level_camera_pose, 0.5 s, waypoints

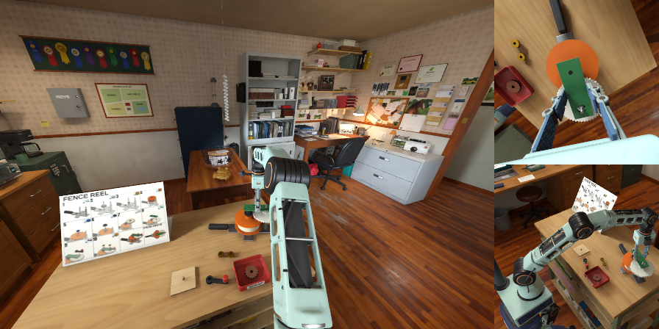R 53 520 698, 0 100 0, 2 0 100, 47. Camera 682, 0 39 92, 100 0 0
R513630424500600500502500600047

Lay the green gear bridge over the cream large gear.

R513631424500600500502500600034
